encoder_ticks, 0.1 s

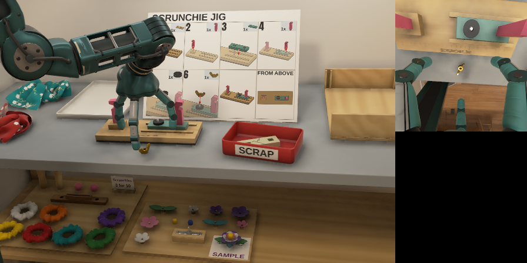R joints 44 12 82 38 -108 73, 369 -192 62, 0 0 -100, -35 -94 0, 128, tips 0 -71 152, 63 36 153, -63 36 153. Torso joints 823. Camera -575 -635 541, 86 28 -43, 28 -96 -6
2553,2187,2976,2484,818,2884,128,0,-71,152,63,36,153,-63,36,153,823

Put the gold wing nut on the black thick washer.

2554,2186,2968,2483,826,2880,112,0,-66,153,53,30,153,-54,31,153,823
